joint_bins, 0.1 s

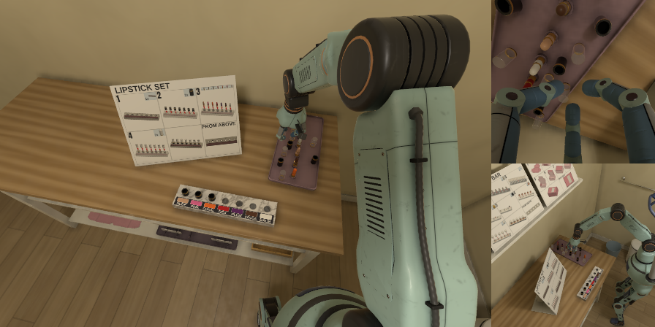R joints -4 40 89 -6 36 -64, 590 27 120, 16 -4 -99, 29 96 0, 24, tips 0 -20 147, 18 10 147, -17 10 146. Torso joints 305. Base. Head -3 56. Camera 41 206 746, 56 -3 -83, -5 -100 0

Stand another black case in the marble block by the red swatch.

133 135 114 135 135 111 43 128 128 128 128 128 128 128 128 128 128 128 128 128 128 128
